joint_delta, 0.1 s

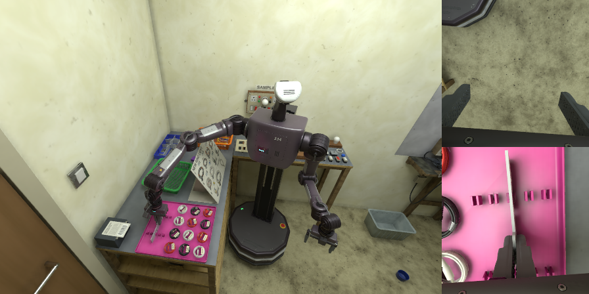R joints 85 40 -106 42 -67 13 -104, 626 -427 836, 12 4 -99, 33 -94 0, 2. L joints -17 0 20 120 25 -105 -43, 323 369 780, 0 0 -100, 0 100 0, 110. Torso joints 716. Base. Camera 1045 167 1818, -72 -37 -59, -46 89 0

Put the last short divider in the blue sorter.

R507507502512494495503498 B500500500
